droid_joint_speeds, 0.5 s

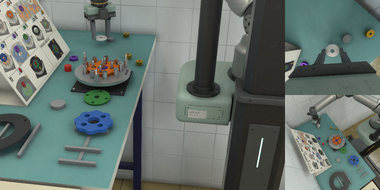R joints -33 67 47 64 -47 66 43, 422 547 45, 0 0 -100, 58 -81 0, 46. Torso joints 532. Camera -1028 182 614, 86 12 -49, 14 -99 1

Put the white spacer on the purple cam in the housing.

[0.07, -0.41, 0.12, 0.79, 0.01, -0.22, 0.45, 0.67, 0.001]
